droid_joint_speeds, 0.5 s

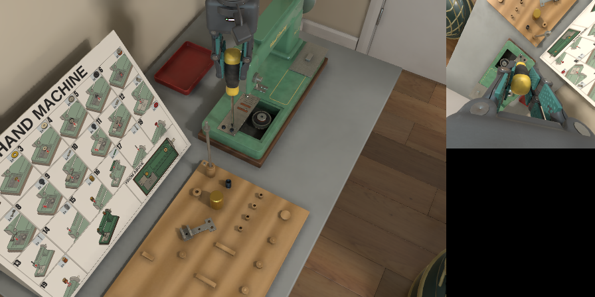R joints 110 14 76 66 112 90 -50, 892 30 249, -1 1 -100, 99 17 0, 28. Torso joints 530. Base. Camera 727 605 840, 17 -54 -82, -96 -29 -1

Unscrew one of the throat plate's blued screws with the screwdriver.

[0.10, -0.03, -0.19, 0.01, 0.17, -0.11, 1.89, 1.00, 0.000, 0.000, 0.000, 0.000]
